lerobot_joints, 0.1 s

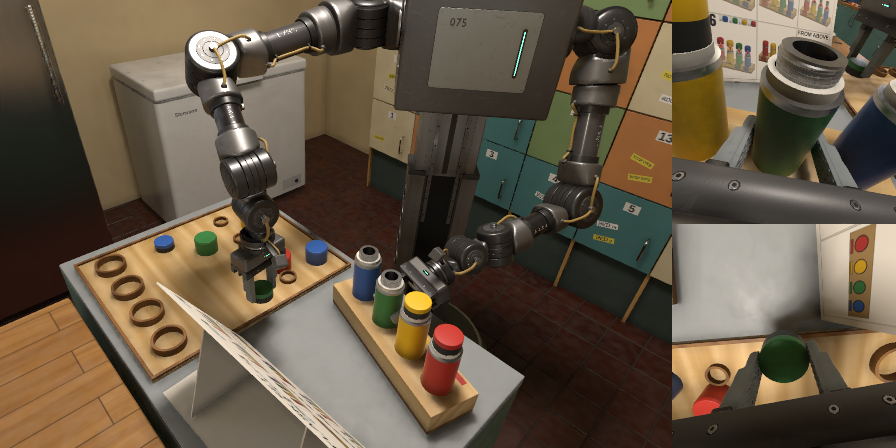R joints 82 51 -121 91 -53 -6 -108, 475 -431 865, 1 0 -100, 84 -54 1, 50. L joints 19 5 -62 80 -3 -17 20, 476 -156 854, 51 -77 -37, -83 -55 0, 60. Torso joints 855. Base. Camera 1185 -211 1550, -82 -7 -57, -11 99 3
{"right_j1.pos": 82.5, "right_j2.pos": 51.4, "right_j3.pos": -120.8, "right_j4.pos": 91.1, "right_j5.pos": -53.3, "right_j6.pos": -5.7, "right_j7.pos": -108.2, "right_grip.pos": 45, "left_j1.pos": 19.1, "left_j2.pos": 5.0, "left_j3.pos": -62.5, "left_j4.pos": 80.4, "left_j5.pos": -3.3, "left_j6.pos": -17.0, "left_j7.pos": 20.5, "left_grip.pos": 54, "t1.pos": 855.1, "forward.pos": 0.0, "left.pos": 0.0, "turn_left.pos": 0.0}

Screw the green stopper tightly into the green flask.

{"right_j1.pos": 86.3, "right_j2.pos": 47.3, "right_j3.pos": -121.1, "right_j4.pos": 98.0, "right_j5.pos": -57.0, "right_j6.pos": -6.9, "right_j7.pos": -115.6, "right_grip.pos": 36, "left_j1.pos": 19.2, "left_j2.pos": 5.0, "left_j3.pos": -62.5, "left_j4.pos": 80.4, "left_j5.pos": -3.4, "left_j6.pos": -17.1, "left_j7.pos": 20.5, "left_grip.pos": 45, "t1.pos": 855.0, "forward.pos": -0.1, "left.pos": -0.1, "turn_left.pos": 0.0}
